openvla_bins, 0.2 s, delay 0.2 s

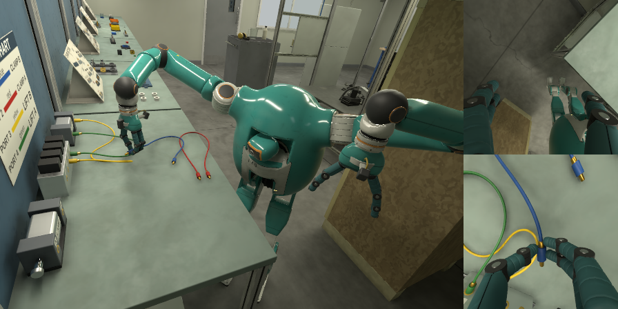R -373 -22 955, -12 84 54, 85 36 -38, 8, tips 0 -12 145, 12 12 146, -12 14 146. L 274 105 622, -12 84 53, -89 -33 31, 126, tips 0 75 145, 12 -74 147, -12 -74 147. Base. Camera 629, 12 -84 -53

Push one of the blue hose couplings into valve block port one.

104 146 104 123 159 147 0 128 128 128 128 128 128 128 128 128 128 128 128 128 128 128 255 128 128 128 128 128 128 128 128 128 128 128 128
